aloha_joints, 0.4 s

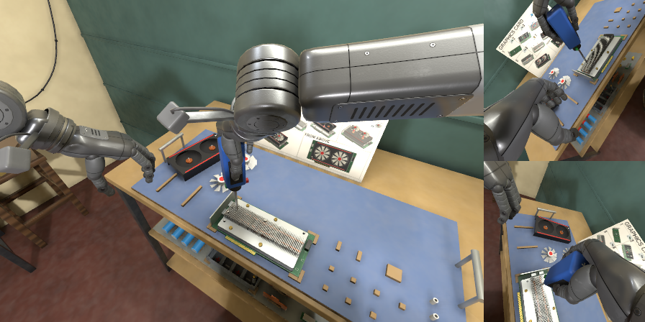R joints 127 13 -101 105 82 -63 74, 455 86 217, -1 3 -100, 91 42 0, 36, tips 15 21 124, 21 71 126, 4 72 125, -12 66 121, -28 67 109. L joints 117 82 -95 119 107 -65 -13, 412 291 182, 0 0 -100, -65 76 0, 58, tips 15 -10 124, 21 -83 126, 4 -83 125, -12 -84 122, -27 -85 109. Torso joints 205. Base. Camera 146 15 516, 73 12 -68, 14 -99 -2
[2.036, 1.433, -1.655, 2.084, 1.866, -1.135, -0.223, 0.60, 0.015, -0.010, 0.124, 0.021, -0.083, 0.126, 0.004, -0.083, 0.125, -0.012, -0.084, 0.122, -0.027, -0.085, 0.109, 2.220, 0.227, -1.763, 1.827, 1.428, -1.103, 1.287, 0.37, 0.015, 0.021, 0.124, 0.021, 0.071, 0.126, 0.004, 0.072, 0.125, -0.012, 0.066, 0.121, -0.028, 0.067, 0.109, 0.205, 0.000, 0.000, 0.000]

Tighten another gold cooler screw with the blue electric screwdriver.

[2.036, 1.431, -1.656, 2.083, 1.865, -1.134, -0.221, 0.60, 0.015, -0.010, 0.124, 0.021, -0.084, 0.126, 0.004, -0.083, 0.125, -0.012, -0.084, 0.122, -0.027, -0.086, 0.109, 2.245, 0.189, -1.751, 1.883, 1.431, -1.129, 1.380, 0.22, 0.016, 0.057, 0.112, 0.020, 0.050, 0.119, 0.004, 0.060, 0.121, -0.011, 0.063, 0.120, -0.028, 0.067, 0.109, 0.205, 0.000, 0.000, 0.000]
